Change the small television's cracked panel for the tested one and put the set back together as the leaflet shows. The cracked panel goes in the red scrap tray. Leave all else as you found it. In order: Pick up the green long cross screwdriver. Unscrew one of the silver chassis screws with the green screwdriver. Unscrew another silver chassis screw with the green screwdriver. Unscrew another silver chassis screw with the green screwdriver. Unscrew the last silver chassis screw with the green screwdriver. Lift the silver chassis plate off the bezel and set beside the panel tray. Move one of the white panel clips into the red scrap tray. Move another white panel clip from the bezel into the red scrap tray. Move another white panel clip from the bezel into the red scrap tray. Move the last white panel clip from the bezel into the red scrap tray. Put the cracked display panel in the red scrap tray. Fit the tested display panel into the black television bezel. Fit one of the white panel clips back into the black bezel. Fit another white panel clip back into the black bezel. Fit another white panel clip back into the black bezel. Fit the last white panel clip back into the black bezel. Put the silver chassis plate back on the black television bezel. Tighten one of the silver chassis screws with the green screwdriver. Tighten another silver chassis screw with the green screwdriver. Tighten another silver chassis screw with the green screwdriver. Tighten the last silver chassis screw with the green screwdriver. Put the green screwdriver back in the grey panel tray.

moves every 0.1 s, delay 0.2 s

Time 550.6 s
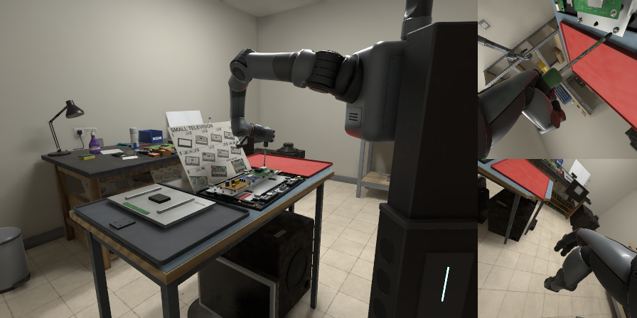C512 R744543536499600500447499585063t516507623i527586625m506586625r484586621e740466437 L539542586539516591411482542000t523465595i524460569m506462565r487463559e505466490

L502499499
hold
hold
hold
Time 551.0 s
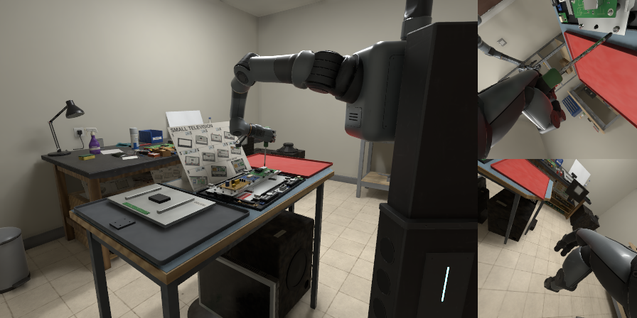C512 R744543536499600500447499585063t516507623i527586625m506586625r484586621e740466437 L541542585551516584417482553000t523465595i524460569m506462565r487463559e508469495

hold
L500500501
hold
L500499500
hold
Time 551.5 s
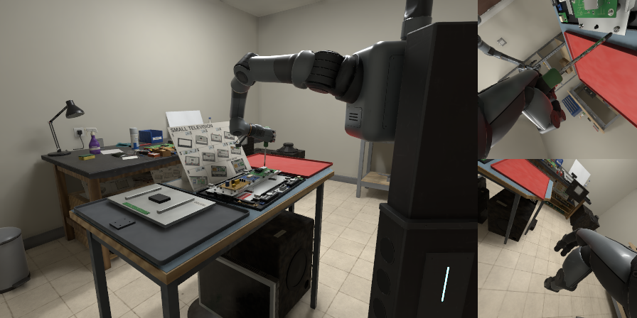C512 R744543536499600500447499585063t516507623i527586625m506586625r484586621e740466437 L541542585551515585417482553000t523465595i524460569m506462565r487463559e508469495

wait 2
L500502500
L500503500
L500503499
L500503499
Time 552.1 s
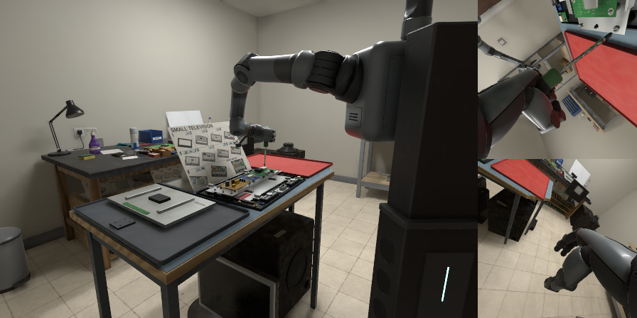C512 R744543536499600500447499585063t516507623i527586625m506586625r484586621e740466437 L541542585551515585417482553000t523465595i524460569m506462565r487463559e508469495

L500503500
L500502500
L500502500
L500502500
